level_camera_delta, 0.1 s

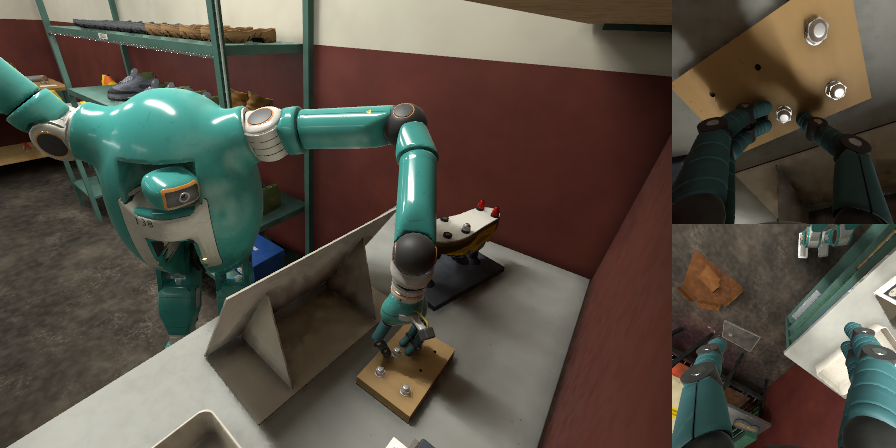R -673 132 438, 0 100 0, 100 0 7, 126, tips 0 -75 146, 12 74 147, -12 74 147. L 144 562 461, 0 100 0, -95 0 -32, 26, tips 0 22 145, 12 -21 146, -12 -21 146. Base. Camera 600, 2 51 86, 100 -4 0

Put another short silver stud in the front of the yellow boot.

R500500500 L499502498500500500496t500497500i500504500m500503500
